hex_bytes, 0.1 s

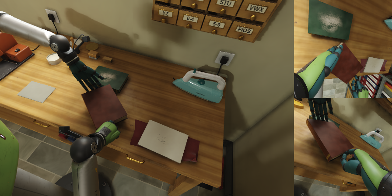R -136 644 286, -8 99 13, 48 -8 88, 0, tips 33 78 95, 22 104 123, 5 40 64, -10 38 59, -22 37 54. L -201 548 479, 59 34 -73, -5 -89 -46, 32, tips 56 -104 74, 27 -145 95, 4 -156 98, -18 -147 94, -40 -123 85. Camera 696, 4 79 61, 100 -6 0

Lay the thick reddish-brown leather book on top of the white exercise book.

74380C7E480A8067CAFE780080080080E8097F380080080080080080080080080085481C8A37F28227F2D4980080080080081380680081080480081081180081080D
